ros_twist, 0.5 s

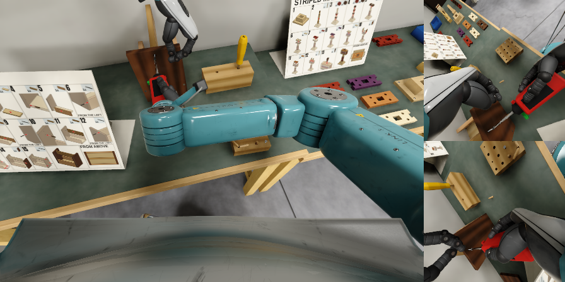R 469 113 1010, 93 37 -2, 6 -20 -98, 27, tips 8 20 123, 21 54 121, 4 71 124. L 528 101 1052, -11 46 -88, -21 86 47, 0, tips 14 -57 116, 21 -45 120, 4 -51 122. Base. Head 0 62. Camera 120 -2 1367, 47 0 -88, 0 -100 0

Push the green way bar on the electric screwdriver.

right_twist: {linear: {x: 0.000, y: 0.000, z: 0.000}, angular: {x: 0.00, y: 0.00, z: 0.00}}
right_gripper: {position: 0.012}
right_thumb: {thumb_x: 0.000, thumb_y: 0.000, thumb_z: 0.000}
right_index: {index_x: 0.000, index_y: 0.000, index_z: 0.000}
right_middle: {middle_x: 0.000, middle_y: 0.000, middle_z: 0.000}
left_twist: {linear: {x: 0.007, y: 0.003, z: -0.004}, angular: {x: 0.00, y: 0.01, z: 0.00}}
left_gripper: {position: 0.010}
left_thumb: {thumb_x: 0.000, thumb_y: 0.000, thumb_z: 0.000}
left_index: {index_x: 0.000, index_y: 0.000, index_z: 0.000}
left_middle: {middle_x: 0.000, middle_y: 0.000, middle_z: 0.000}
cmd_vel: {linear: {x: 0.000, y: 0.000}, angular: {z: 0.000}}
head: {pan: 0.00, tilt: 0.00}
